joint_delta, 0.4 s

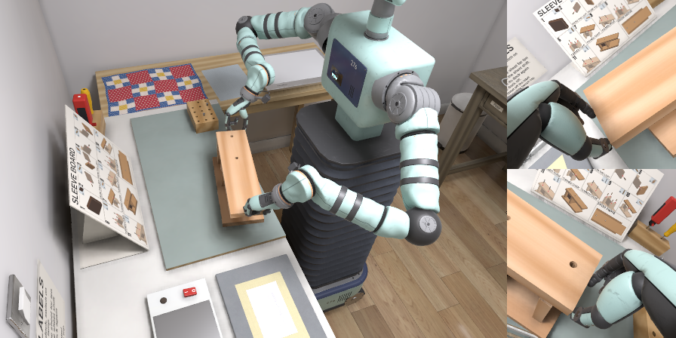R joints 46 60 -67 137 55 -94 133, 360 -139 1001, -2 27 -96, 98 -18 -7, 21, tips 11 17 104, 12 63 105, 5 36 62. L joints 18 57 -24 120 71 -73 61, 427 227 1008, -5 -26 -96, -98 18 0, 20, tips 11 -17 104, 12 -63 105, 5 -36 62. Torso joints 373. Base. Camera 721 860 1867, -28 -65 -70, -93 35 5

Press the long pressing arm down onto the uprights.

R530534527534547504474502t501498500i500500500m500500500 L530529510527544472530503t502502500i500499500m500500501 B500500500
